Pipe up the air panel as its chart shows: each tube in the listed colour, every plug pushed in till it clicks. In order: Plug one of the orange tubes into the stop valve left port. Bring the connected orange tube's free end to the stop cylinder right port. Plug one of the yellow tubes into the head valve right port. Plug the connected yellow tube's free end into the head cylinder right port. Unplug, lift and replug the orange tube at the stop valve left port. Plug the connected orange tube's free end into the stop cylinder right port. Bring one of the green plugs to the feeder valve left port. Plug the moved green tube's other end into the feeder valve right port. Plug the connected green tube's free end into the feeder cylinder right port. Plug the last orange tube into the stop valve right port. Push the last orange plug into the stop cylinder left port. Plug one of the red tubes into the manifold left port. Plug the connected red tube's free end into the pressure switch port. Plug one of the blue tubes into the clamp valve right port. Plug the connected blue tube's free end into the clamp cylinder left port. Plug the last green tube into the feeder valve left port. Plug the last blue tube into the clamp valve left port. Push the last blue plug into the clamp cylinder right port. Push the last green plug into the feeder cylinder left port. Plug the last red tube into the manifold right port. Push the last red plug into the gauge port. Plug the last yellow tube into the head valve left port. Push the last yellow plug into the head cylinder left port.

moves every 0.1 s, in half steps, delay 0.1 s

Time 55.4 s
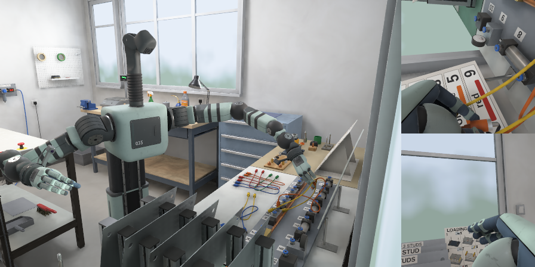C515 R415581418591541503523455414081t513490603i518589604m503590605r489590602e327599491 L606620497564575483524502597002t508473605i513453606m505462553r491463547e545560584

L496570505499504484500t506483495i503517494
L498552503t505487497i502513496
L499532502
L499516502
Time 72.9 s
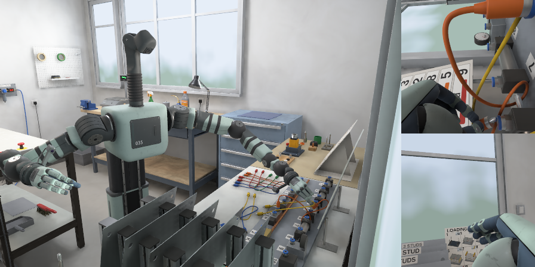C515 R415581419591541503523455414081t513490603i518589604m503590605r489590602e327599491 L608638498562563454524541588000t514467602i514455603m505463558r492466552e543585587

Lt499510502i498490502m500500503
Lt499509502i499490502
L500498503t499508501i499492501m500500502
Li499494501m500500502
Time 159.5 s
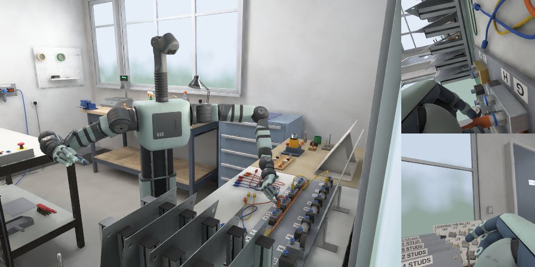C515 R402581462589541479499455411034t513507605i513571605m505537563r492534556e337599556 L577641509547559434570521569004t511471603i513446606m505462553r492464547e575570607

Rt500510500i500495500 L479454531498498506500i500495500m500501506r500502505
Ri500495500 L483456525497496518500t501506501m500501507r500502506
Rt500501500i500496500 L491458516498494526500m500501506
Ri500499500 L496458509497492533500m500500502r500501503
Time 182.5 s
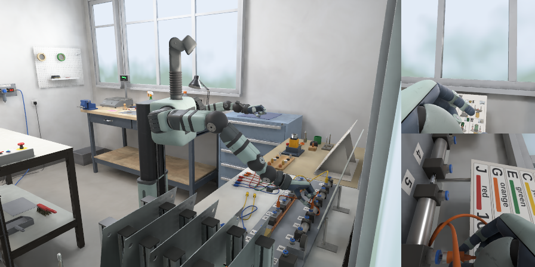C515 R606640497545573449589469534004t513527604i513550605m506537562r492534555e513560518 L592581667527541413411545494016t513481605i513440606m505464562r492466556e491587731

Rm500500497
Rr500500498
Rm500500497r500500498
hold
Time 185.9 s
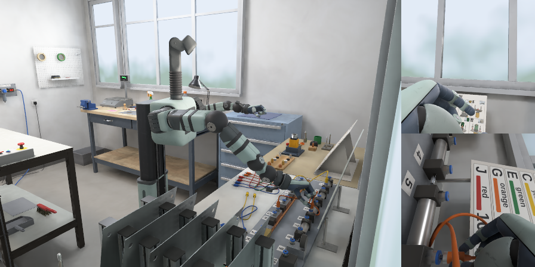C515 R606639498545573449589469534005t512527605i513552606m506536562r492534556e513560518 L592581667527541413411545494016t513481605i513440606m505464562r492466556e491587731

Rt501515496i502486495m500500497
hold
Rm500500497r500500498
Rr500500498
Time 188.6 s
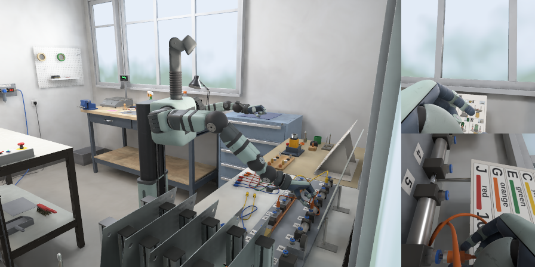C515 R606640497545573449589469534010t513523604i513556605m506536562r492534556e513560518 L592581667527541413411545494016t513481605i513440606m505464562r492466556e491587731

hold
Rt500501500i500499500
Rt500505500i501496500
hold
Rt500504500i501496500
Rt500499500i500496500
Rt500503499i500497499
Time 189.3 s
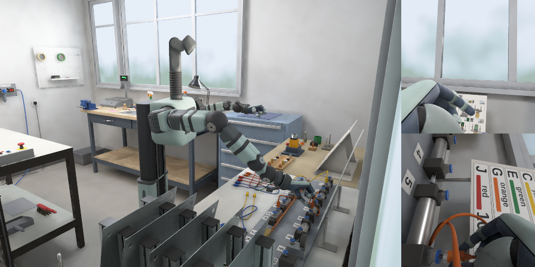C515 R606640497545573449589469534005t513526605i514552606m506536562r492534556e513560518 L592581667527541413411545494016t513481605i513440606m505464562r492466556e491587731

Rt501509497i501492497m500500498r500500498
Rt501513496i502489496m500500497
Rr500500497
Rt501512497m500500497
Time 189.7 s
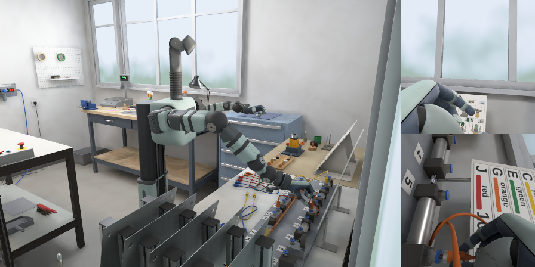C515 R606640497545573449589469534003t513527604i514550605m506537560r492534554e513560518 L592581667527541413411545494016t513481605i513440606m505464562r492466556e491587731

Rm500500497r500500498
Ri501489496r500500498
Rt501512496m500500497r500500498
Rt501513496r500500498
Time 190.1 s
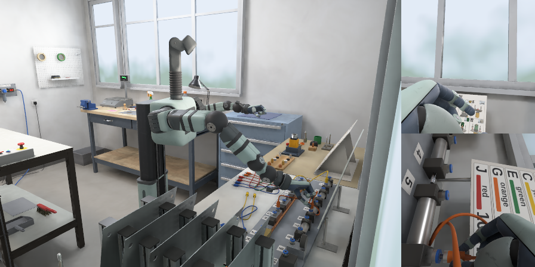C515 R606640497545573449589469534003t512528604i514550605m506537557r492534552e513560518 L592581667527541413411545494016t513481605i513440606m505464562r492466556e491587731

Rm500500497r500500498
Rr500500498
hold
Rt502516495i502486495m500501499r500501498
R497502498501500498500t503525490i504478490
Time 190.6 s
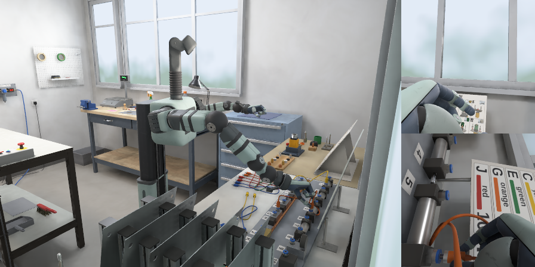C515 R606640497545573449589469534003t512528604i513550605m506537554r492535549e513560518 L592581667527541413411545494016t513481605i513440606m505464562r492466556e491587731

R496504499501500496500t504528487i505474487
R496506499501500496500t504528486r500501499
R496508499502500497500i505474486m500500499
R496508499t505527487
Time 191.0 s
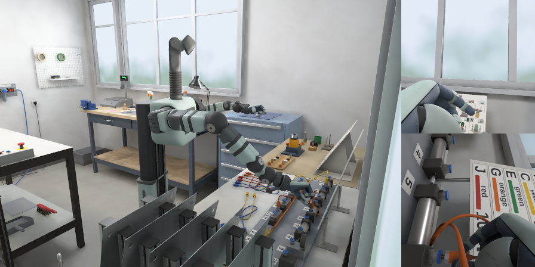C515 R606640497547572449588467534001t510530604i514550605m506538553r492536547e513561517 L592581667527541413411545494016t513481605i513440606m505464562r492466556e491587731

Ri505473486
R496506499500500500500
hold
hold
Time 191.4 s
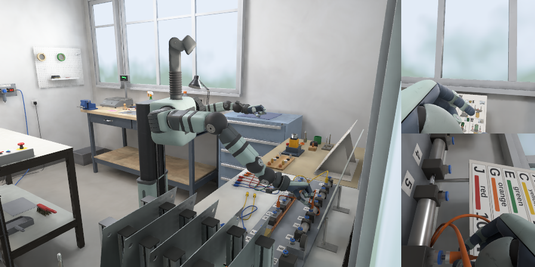C515 R606640498548572450588465534001t509530604i513550605m506538553r492536547e513562517 L592581667527541413411545494016t513481605i513440606m505464562r492466556e491587731

R494510498501500498500
R493514500
R491516498501500498500
R491518498501500498500
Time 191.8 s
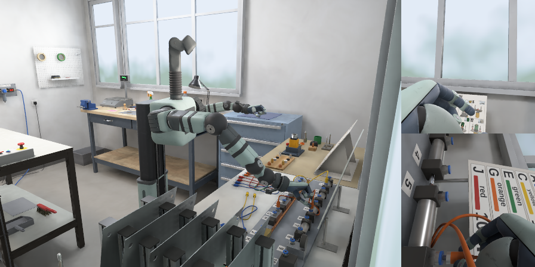C515 R605640498549571450587464534001t508531603i513550605m506538552r492536547e513562517 L591581667527541413411545494016t513481605i513440606m505464562r492466556e491587731

hold
R492516497502500501500
hold
R494514495
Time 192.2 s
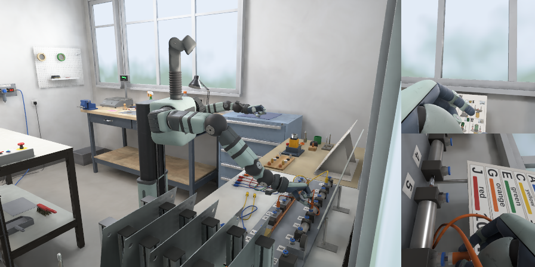C515 R605641498551571451586462533000t506532603i513550605m506538552r492536547e513563517 L592581667527541413411545494016t513481605i513440606m505464562r492466556e492587731

hold
hold
R494516495
R494516495500500500500
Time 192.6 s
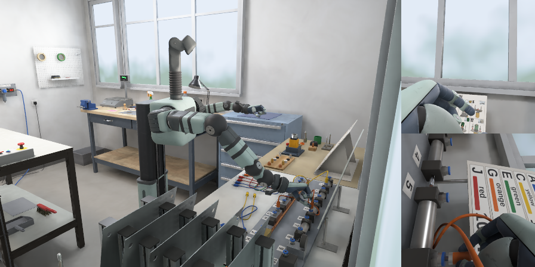C515 R605641498551571451586461533000t506532603i513550605m506538552r492536547e513564516 L592581667527541413411545494016t513481605i513440606m505464562r492466556e492587731

R494518495
hold
hold
hold
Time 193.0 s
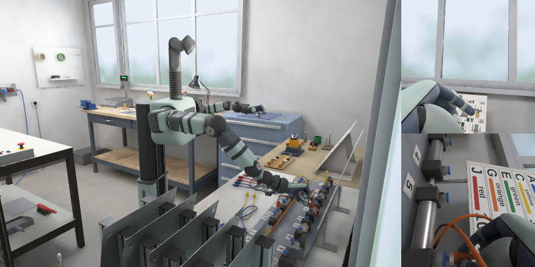C515 R605641498552570451585460533000t505533602i514550605m506538552r492536547e513565516 L591581667527541413411545494016t513481605i513440606m505464562r492466556e492587731

R492516494
R491516496500500503500
R489518494
R489518494502500501500
hold
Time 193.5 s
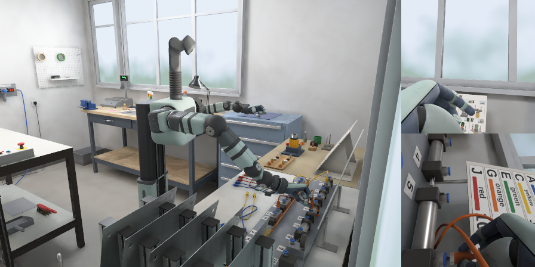C515 R605642498552570451585459533000t505533602i514550605m506538552r492536547e512565516 L592581667527541413411545494016t513481605i513440606m505464562r492466556e492587731

hold
hold
R492520491500500503500
R490524490500500500500
R487524490
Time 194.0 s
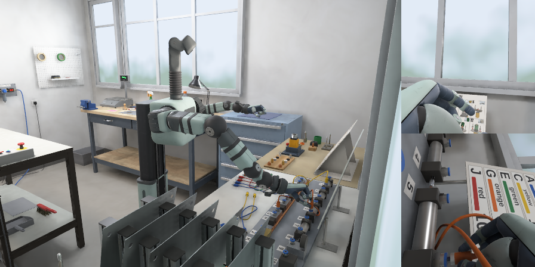C515 R605642498553570452585458533000t504533602i514550605m506538552r492536547e512565516 L591581667527541413411545494016t513481605i513440606m505464562r492466556e492587731

R487522490
R492520491
R493520492
R495520494
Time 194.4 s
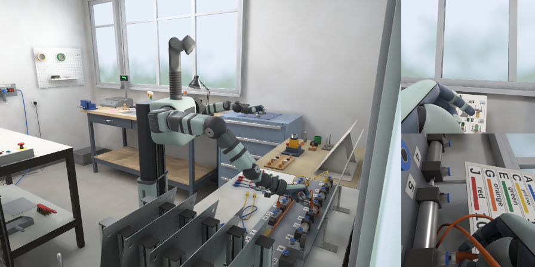C515 R605642498554569452584457533000t504534602i514551605m506538552r492536547e512566516 L591581667527541413411545494016t513481605i513440606m505464562r492466556e492587731

R496520495
R494520495
R490520493
hold
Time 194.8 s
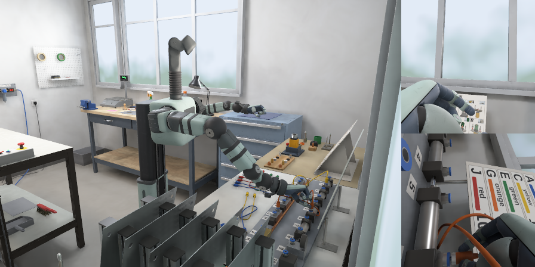C515 R605643498554569452584458533000t503534601i514550605m506538552r492536547e512567516 L591581667527541413411545494016t513481605i513440606m505464562r492466556e492587731

hold
R495506496t509518493i503478490 L487498477504512501500
R498500499t503506499i501492498 L476500456509522502500
Rt499500500i499500500 L469502441512530501500
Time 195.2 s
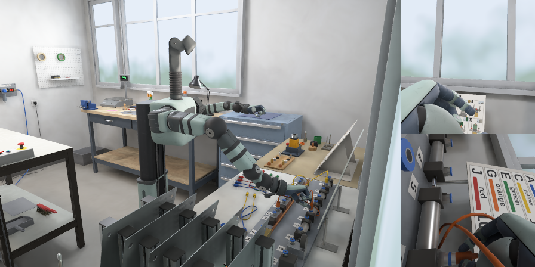C515 R605643498554569452584458533000t504534602i514550605m506538552r492536547e512566516 L591581666524542413411545497016t513481605i513440606m505464562r492466556e492586731

R497500500t500500499i499501500 L466506436513534503500
R491494506t500500499i499501500 L466510436513536503500
R483482512i500501499e492476491 L465514438513536503500
R473464519t501498500i500503500 L463518439514536501500
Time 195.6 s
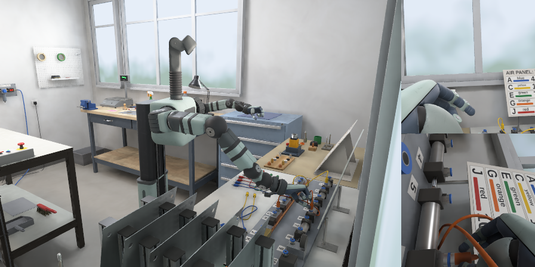C515 R604643499553570452585459533001t503532602i514552606m506538552r492536547e512565516 L584583652502551414413543523016t513481605i513440606m505464562r492466556e499582731

R465444526504500498500t503491502i499507500m500499503r500499503 L462522438514536501500
R467420523518502496500t506489502i499507500m500499506r500499504 L465524438513534503500
R472404514530502493500t507490502i499504500m500498506r500499504 L468528440513534503500
R472396504536502492500t506494501m499500505r500499505 L468532440513536503500
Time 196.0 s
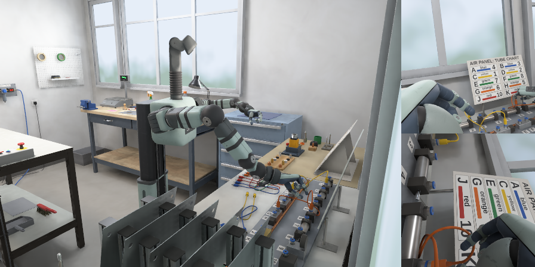C515 R598628504554573457584454528011t507524603i513559605m506536557r492535550e505547511 L575589638477560424423537553016t513481605i513440606m505464562r492466556e512573729

R466396495538502494500m499500504e429440461 L469536441513536503500
R460396487539502492500r500499503 L470538444514534501500
R454400485537502491500m500500502 L468542446514534501500
R451402482536502492500r500500501 L470544447513534503500
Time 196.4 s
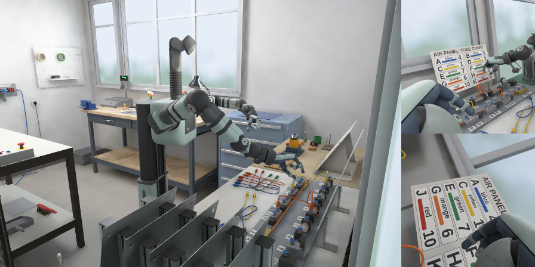C515 R591606504558578478581443512015t512520604i513560605m505536561r492534555e487534503 L568597626457567440440529575016t513481605i513440606m505464562r492466556e526565723

R451402482536504492500m500501501 L470546447513536503500
R451402482537504491500 L472546448513536503500
R451404482537502491500t501499501 L472550451513534503500
R446408482536502492500 L474552452514534501500
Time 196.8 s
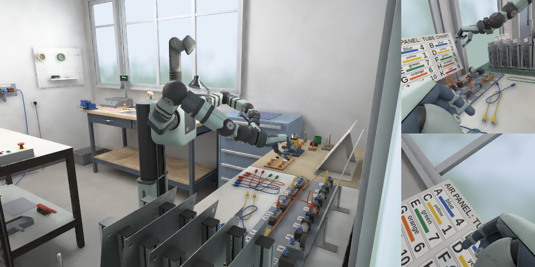C515 R581585501563578498577437493016t512520604i513560605m505537562r492534555e467528498 L562608615442571461463520591016t513481605i513440606m505464562r492466556e542559709

R442414481535502494500 L472552454513534503500
R437426480533502493500 L474554455512534501500
R436442481530502493500e417528484 L474554458512534501500
R445464483524502495500e430550477 L478542466512528501500
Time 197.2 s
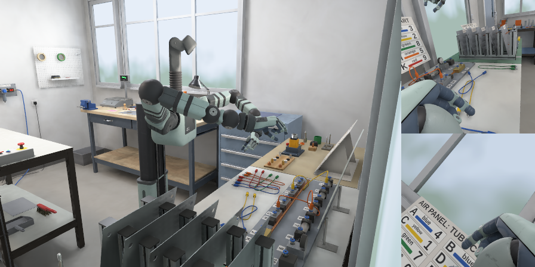C515 R570568498567573515574437477017t513519605i513560605m505537562r492534555e452529496 L557618607434573481484511598016t513481605i513440606m505464562r492466556e552557696

R457482490517502498500e444596462 L484532475507520500500
R460488490514502498500e455622460 L487526480506516499500
R453492486515502497500e461626472 L489522484506514499500
R438502483521502496500 L493512492
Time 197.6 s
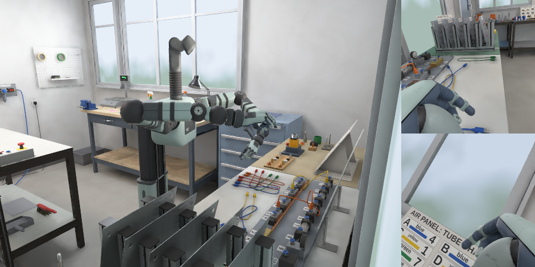C515 R560563496569568525572439467017t513519605i513560605m505537562r492534555e438548489 L553627601432573498502504600016t513481605i513440606m505464562r492466556e559558681

R425516480526502495500
R417532480530502493500e461644521 L498498503500500500500
R415548480532502494500e449614537
R416562478532502494500e435588549
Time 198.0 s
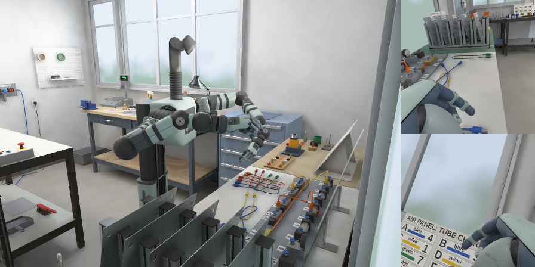C515 R546566491573558536568443455017t513519605i513560605m505537562r492534555e430580490 L552628600432573502505503600016t513481605i513440606m505464562r492466556e560558678

R423566479533502493500e433568555
R435560483530502493500
R451546488524502495500
R475526496
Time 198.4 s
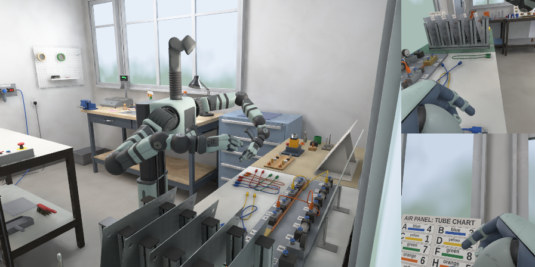C515 R529578487577544547564452440017t513519605i513560605m505537562r492534555e416598501 L552628600432573502505503600016t513481605i513440606m505464562r492466556e560558678

hold
R500500503500500500500
hold
hold
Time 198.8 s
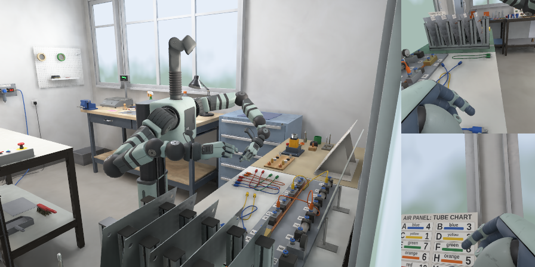C515 R526582486577541548563455437017t513519605i513560605m505537562r492534555e414601504 L553628600432573502505503600016t513481605i513440606m505464562r492466556e560558678

R498496503
R498496506 L499500504
hold
hold
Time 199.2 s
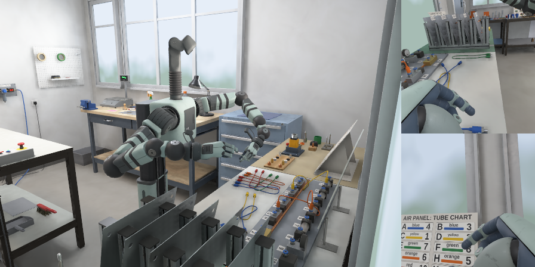C515 R526582486577541548563454437017t513519605i513560605m505537562r492534555e414601504 L553628600432573502505503600016t513481605i513440606m505464562r492466556e560558678

hold
B500499499
B499492492
B497479480
B495466467
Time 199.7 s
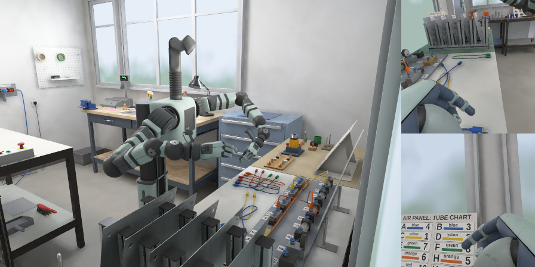C515 R525581486578541548563454437017t513519605i513560605m505537562r492534555e413601504 L552628599432573502506503600016t513481605i513440606m505464562r492466556e560558676

B493456457
B491451451
B490449449
B491452452
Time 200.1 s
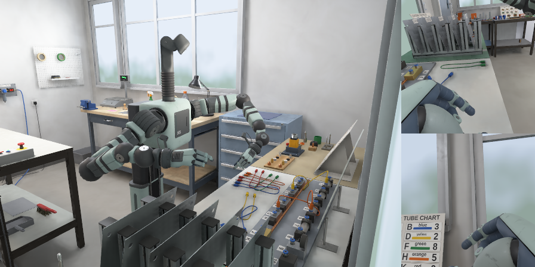C515 R494582457584541536553455428017t513519605i513560605m505537562r492534555e383601492 L537628566433573512520502598016t513481605i513440606m505464562r492466556e555558638

B493459459
B495469468
R507494510 B497481481
B499492491
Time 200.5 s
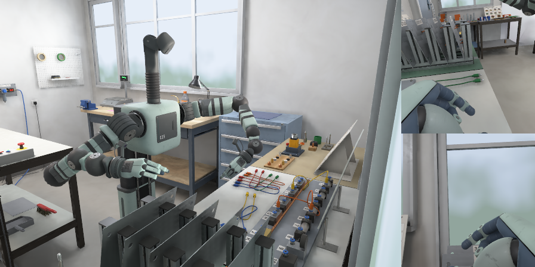C515 R469582441587541527545455423017t513519605i513560605m505537562r492534555e366601487 L523628544435573519531502595016t513481605i513440606m505464562r492466556e551558618

B501490489
B503478478
B504464465
B504455455
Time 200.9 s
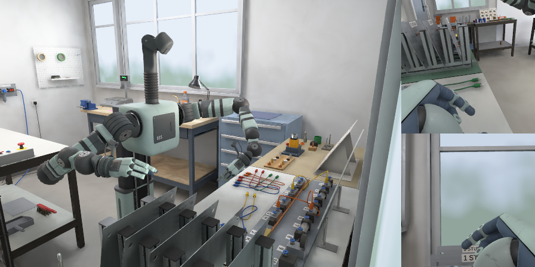C515 R461580437588542523542454422017t513519605i513560605m505537562r492534555e358601485 L520629537435573521535504594016t513481605i513440606m505464562r492466556e549558608

B504449449
B504449449
B504453453
B503461461
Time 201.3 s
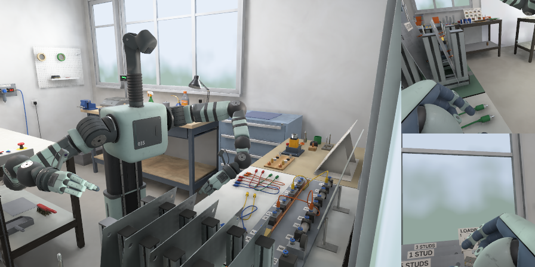C515 R425582413591541510530455416017t513519605i513560605m505537562r492534555e333601479 L499628504440573532548502588016t513481605i513440606m505464562r492466556e540558572

B503472472
B502486485
hold
hold
